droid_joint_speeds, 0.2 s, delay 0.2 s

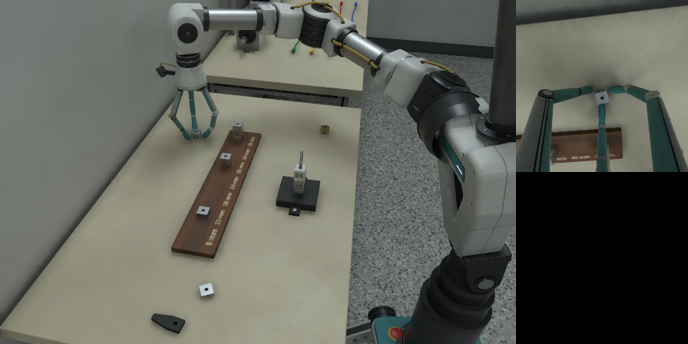R joints 119 54 -100 72 -82 96 -26, 664 -360 14, 0 0 -100, -73 -68 0, 37, tips 0 -26 199, 21 12 200, -21 12 200. Torso joints 180. Base. Camera 475 655 667, 1 -79 -61, -100 -2 0

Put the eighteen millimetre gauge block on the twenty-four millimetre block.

[0.00, 0.00, 0.00, 0.00, 0.00, 0.00, 0.00, 0.94, 0.000, 0.008, 0.000, -0.023, -0.012, -0.004, 0.022, -0.011, -0.004, 0.000, 0.000, 0.000, 0.00]
